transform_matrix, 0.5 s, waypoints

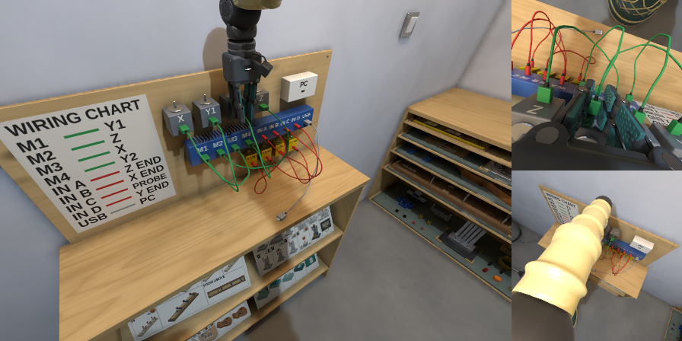R 779 -195 1109, 0 1 -100, 0 100 1, 19. Camera 277 96 1387, 64 -42 -64, -55 -84 1
matrix: -1.000 0.004 -0.004 0.779 0.004 1.000 0.006 -0.195 0.004 0.006 -1.000 1.109; gripper: 0.019

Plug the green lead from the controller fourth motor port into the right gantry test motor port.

matrix: -1.000 0.003 0.001 0.777 0.003 1.000 0.006 -0.195 -0.001 0.006 -1.000 1.110; gripper: 0.034
